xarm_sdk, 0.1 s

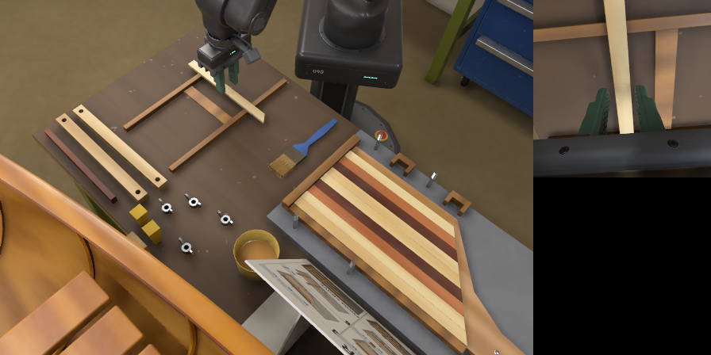R 313 -270 41, 0 0 -100, 81 -59 0, 28. Base. Camera 1040 -97 846, -52 -6 -85, -14 99 2
arm.set_servo_cartesian([313.3, -270.3, 40.9, 179.9, 0.0, 54.0])
arm.set_gripper_position(215)
base.move(0.0, 0.0, 0.0)

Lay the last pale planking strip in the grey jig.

base.move(-0.1, -0.1, 0.0)
